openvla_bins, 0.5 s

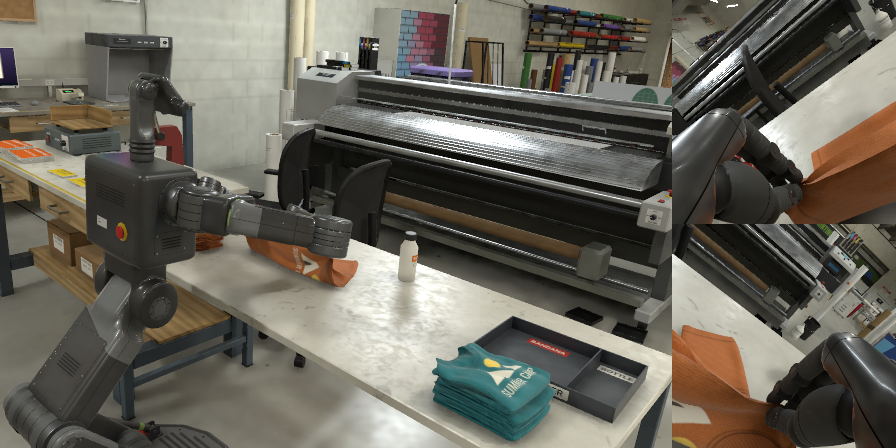R -24 83 1860, 19 80 56, 63 -54 55, 0, tips 16 39 125, 22 53 126, 2 50 127, -13 47 122, -28 49 109. L -298 -7 2083, 20 80 56, -63 54 -56, 0, tips 16 -39 124, 23 -52 126, 5 -49 125, -13 -47 122, -28 -49 109. Base. Camera 778, 6 -95 -31

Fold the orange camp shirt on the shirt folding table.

104 164 112 128 128 128 0 128 128 128 128 128 128 128 128 128 128 128 128 128 128 128 103 164 112 130 129 127 0 128 128 128 128 128 128 128 128 128 128 128 128 128 128 128 128 128 128
